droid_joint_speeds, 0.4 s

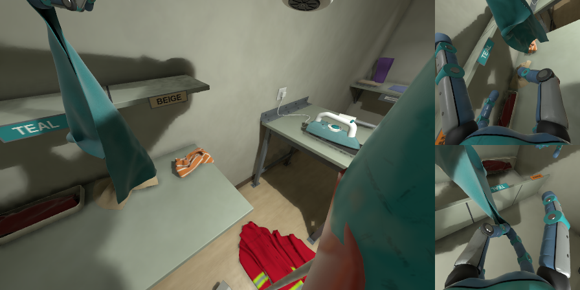R joints 66 53 -49 130 50 -70 53, 464 -81 1321, 64 49 -59, 47 35 81, 0, tips 0 -4 121, 75 0 122, 0 4 121, -75 0 122. L joints 7 38 -14 108 89 -46 38, 454 186 1120, 47 -83 -31, -87 -49 0, 50, tips 0 32 123, 96 0 108, 0 -31 124, -96 0 109. Torso joints 678. Base. Head -45 38. Camera 137 -61 1285, 56 -56 -62, -71 -71 0

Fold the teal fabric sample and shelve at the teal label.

[0.00, 0.00, 0.00, 0.00, 0.00, 0.00, 0.00, 1.00, 0.000, 0.000, 0.000, 0.000, 0.000, 0.000, 0.000, 0.000, 0.000, 0.000, 0.000, 0.000, 0.00, 0.00, 0.00, 0.00, 0.00, 0.00, 0.00, 0.60, 0.000, 0.000, 0.000, 0.000, 0.000, 0.000, 0.000, 0.000, 0.000, 0.000, 0.000, 0.000, 0.000, 0.000, 0.000, 0.000, 0.14, 0.01]
